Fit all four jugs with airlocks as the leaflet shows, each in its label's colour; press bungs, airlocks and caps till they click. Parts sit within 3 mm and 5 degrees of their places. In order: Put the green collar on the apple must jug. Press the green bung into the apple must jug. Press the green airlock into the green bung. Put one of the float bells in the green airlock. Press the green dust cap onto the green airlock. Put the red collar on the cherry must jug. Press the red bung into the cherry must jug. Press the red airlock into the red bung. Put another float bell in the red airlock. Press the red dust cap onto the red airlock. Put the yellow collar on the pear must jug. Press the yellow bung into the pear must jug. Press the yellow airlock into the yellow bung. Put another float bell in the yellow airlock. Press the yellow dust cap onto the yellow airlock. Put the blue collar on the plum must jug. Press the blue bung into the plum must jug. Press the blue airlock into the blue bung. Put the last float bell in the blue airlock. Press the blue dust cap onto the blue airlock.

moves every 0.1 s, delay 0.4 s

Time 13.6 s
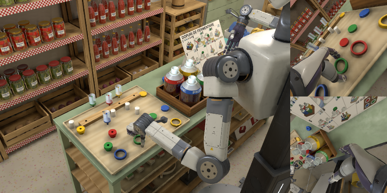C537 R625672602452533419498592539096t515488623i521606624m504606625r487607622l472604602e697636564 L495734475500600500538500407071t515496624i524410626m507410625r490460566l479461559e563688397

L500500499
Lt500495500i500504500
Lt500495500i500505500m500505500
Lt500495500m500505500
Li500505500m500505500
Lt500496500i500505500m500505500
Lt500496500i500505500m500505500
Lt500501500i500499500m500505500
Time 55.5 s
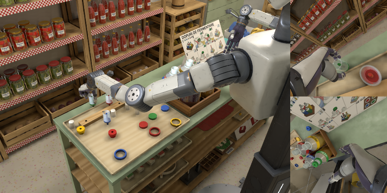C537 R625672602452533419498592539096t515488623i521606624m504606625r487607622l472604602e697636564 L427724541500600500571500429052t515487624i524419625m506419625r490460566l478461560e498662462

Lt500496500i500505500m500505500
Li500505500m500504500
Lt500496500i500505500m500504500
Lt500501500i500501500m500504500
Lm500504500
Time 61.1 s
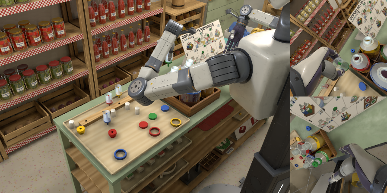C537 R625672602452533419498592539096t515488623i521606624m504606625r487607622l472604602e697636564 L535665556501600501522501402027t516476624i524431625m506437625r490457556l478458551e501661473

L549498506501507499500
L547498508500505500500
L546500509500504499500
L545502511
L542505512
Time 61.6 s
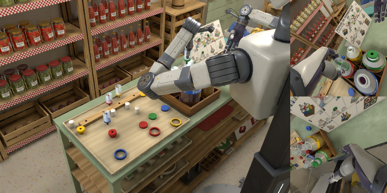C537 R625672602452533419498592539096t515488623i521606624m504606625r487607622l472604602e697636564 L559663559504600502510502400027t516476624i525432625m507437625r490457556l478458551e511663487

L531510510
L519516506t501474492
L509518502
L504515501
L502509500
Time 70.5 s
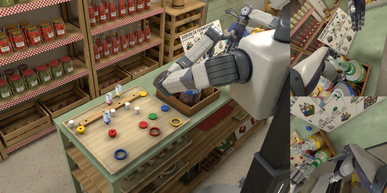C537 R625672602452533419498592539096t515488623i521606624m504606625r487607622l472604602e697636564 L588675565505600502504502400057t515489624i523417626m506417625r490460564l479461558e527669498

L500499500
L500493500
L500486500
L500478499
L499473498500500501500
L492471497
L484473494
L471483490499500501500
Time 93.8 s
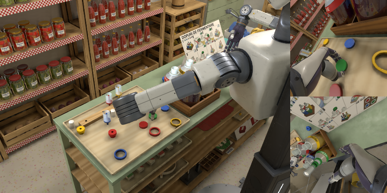C537 R625672602452533419498592539096t515488623i521606624m504606625r487607622l472604602e697636564 L512733518499600500503500400037t515481624i524428626m506430625r490460560l479461554e489645426

L498453504
L499453504r500499499l500499499
L504455508
L509459515
L515462522m500516494r499498499
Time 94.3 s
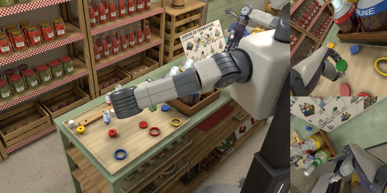C537 R625672602452533419498592539096t515488623i521606624m504606625r487607622l472604602e697636564 L512717519499600500503500400037t515481624i525428626m506431625r490459557l479459552e487637424

L519467526
L521467528
L522466528
L521465527
L521465528
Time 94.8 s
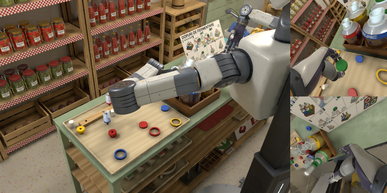C537 R625672602452533419498592539096t515488623i521606624m504606625r487607622l472604602e697636564 L516696526499600500503500400037t515481624i525428626m506431625r490457556l478458551e485632425

L523466528
L527469526e504508546
L531474522
L537478519
L541483516501500500500
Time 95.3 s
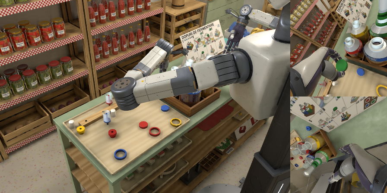C537 R625672602452534419498592539096t515488623i521606624m504606625r487607622l472604602e697636564 L527678540500600500503500400037t515481624i525428626m506431625r490457556l478458551e486641442

L543484515
L544484514t505463488i496522493
L542484514
L542485515501500500500
L542483516e524493545
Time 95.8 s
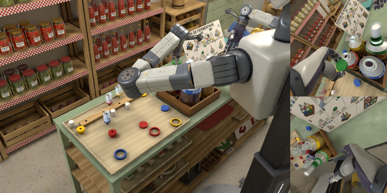C537 R625672602452533419498592539096t515488623i521606624m504606625r487607622l472604602e697636564 L545667549500600500503500400037t515481624i525428626m506431625r490457556l478458551e490645465

L544485517
L544488517
L544496517
L541502517
L533509514
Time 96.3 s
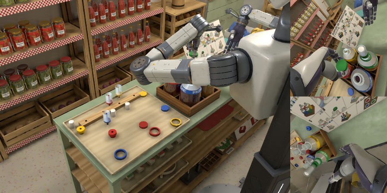C537 R625672602452534419498592539096t515488623i521606624m504606625r487607622l472604602e697636564 L566659557499600501503501400037t515482624i524428625m506432625r490457556l478458551e501646489

L522515509
L511518505
L504518502
L501512501
hold
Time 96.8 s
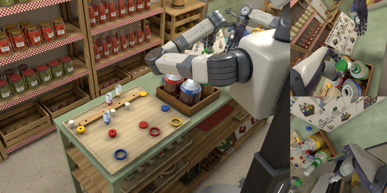C537 R625672602452533419498592539096t515488623i521606624m504606625r487607622l472604602e697636564 L586659564499600501503501400037t516482624i524429625m506432625r490457556l478458551e517644506

hold
hold
hold
hold
Lt503463488m500514495
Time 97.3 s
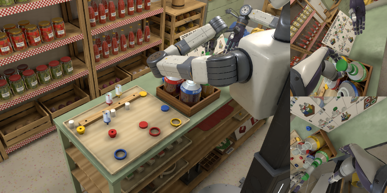C537 R625672602452533419498592539096t515488623i521606624m504606625r487607622l472604602e697636564 L588665565500600501503501400037t516482624i524429625m506432625r490457556l478458551e519648506

L500501500
hold
L500502500
hold
L500502500
L500502501
L501502500
L501502500
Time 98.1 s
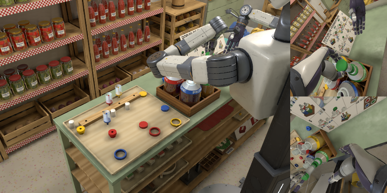C537 R625672602452533419498592539096t515488623i521606624m504606625r487607622l472604602e697636564 L588665565500600501503501400037t515482624i524429625m507431625r490457556l478458551e519648506

hold
L500502500
L500502500
hold
hold
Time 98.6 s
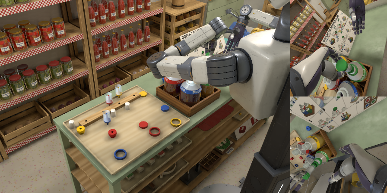C537 R625672602452533419498592539096t515488623i521606624m504606625r487607622l472604602e697636564 L588666565500600501503501400037t515482624i524429625m507431625r490457556l478458551e519649506

hold
L500501500
hold
L500502500
hold
L500502500
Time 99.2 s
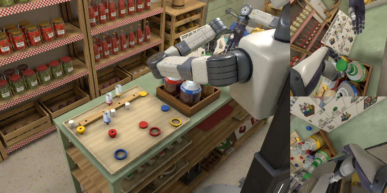C537 R625672602452533419498592539096t515488623i521606624m504606625r487607622l472604602e697636564 L589667565500600501503501400037t515481624i524429625m507431625r490457556l478458551e519649506

L500502500e498498500
L500503500
L500503500
L500504500
L500505500
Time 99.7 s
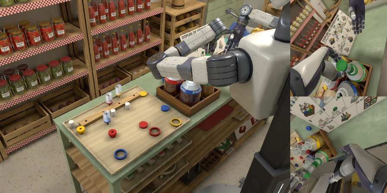C537 R625672602452533419498592539096t515488623i521606624m504606625r487607622l472604602e697636564 L588668565500600501503501400037t515481624i524429625m507431625r490457556l478458551e519649505

L500505500500500500500
L500506500
L500507500
hold
L500507499
L500508499
L500508500
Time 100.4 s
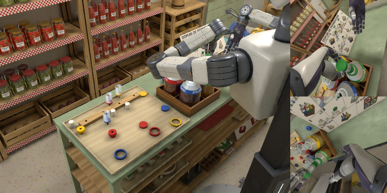C537 R625672602452534419498592539096t515488623i521606624m504606625r487607622l472604602e697636564 L588668565500600502503502400037t514481624i524429625m507431625r490457556l478458551e519649505

L500509500
hold
hold
hold
hold
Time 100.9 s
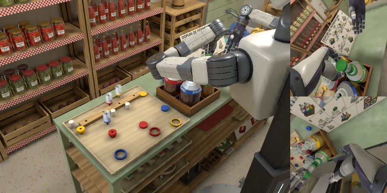C537 R625672602452534419498592539096t515488623i521606624m504606625r487607622l472604602e697636564 L588668565500600503503503400036t514482624i524429625m507431625r490457556l478458551e519650505

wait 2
L500507500
L500506500
L500504500
L500503500
L500502500
L500501500
L501500500
hold
L501499500
L500499499
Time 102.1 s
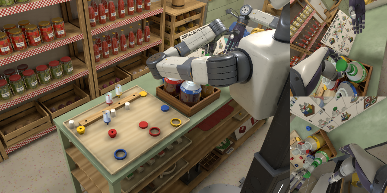C537 R625672602452533419498592539096t515488623i521606624m504606625r487607622l472604602e697636564 L588668565500600502503502400036t514482624i524429625m507431625r490457556l478458551e519649505

hold
L500498499
hold
Lt506463488
hold
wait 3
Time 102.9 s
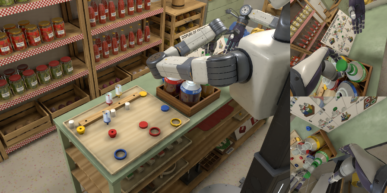C537 R625672602452533419498592539096t515488623i521606624m504606625r487607622l472604602e697636564 L588668565500600502503502400037t515481624i524429625m507431625r490457556l478458551e519649505

L500500499
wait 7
Lt504473493i498516496m499510497
Lt501492499i499505499m500503499
Lt500501500i500499500m500499500
Lt500503500i500497500m501497500
Lt500505500i500495500m500494500
L500500500t500516499i499482499m500480499r500501502l500501501
Lt500514499i499481499m500478499r500502506l501502505
Lt500509500i500489500m500486500r500502504l500501504
Lt500501500m500497500r500502507l501501506
Li500503501
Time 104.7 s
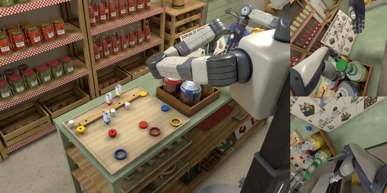C537 R625672602452533419498592539096t515488623i521606624m504606625r487607622l472604602e697636564 L588668565500600502503502400046t515486625i524424625m507426625r490457556l478458551e519649505

Li500502500r500501505l501501504
Ll500500502
hold
Ll500500501
hold
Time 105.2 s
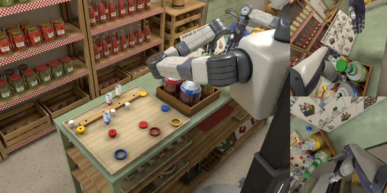C537 R625672602452533419498592539096t515488623i521606624m504606625r487607622l472604602e697636564 L588668565500600502503502400072t515496624i524410626m507410625r490460564l479461558e519649505

hold
L500495500
L500488501
L499481501
L497478499
L488480496
L476486493
L463494490
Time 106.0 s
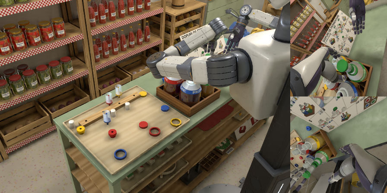C537 R625672602452533419498592539096t515488623i521606624m504606625r487607622l472604602e697636564 L588666565500600502503502400071t515496624i524411625m507410625r490460566l479461560e519648506

L456501488
L452506486499500500500
L452508485
L453509485e470499457
L453509485
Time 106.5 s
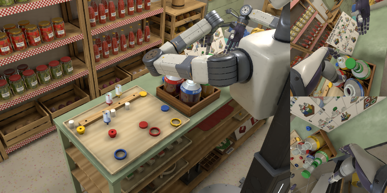C537 R625672602452533419498592539096t515488623i521606624m504606625r487607622l472604602e697636564 L580658563500600502503502400071t515496624i524411625m507410625r490460566l479461560e513645503

L455510485499500500500
L457513482
L462517478
L467522474
L472526470
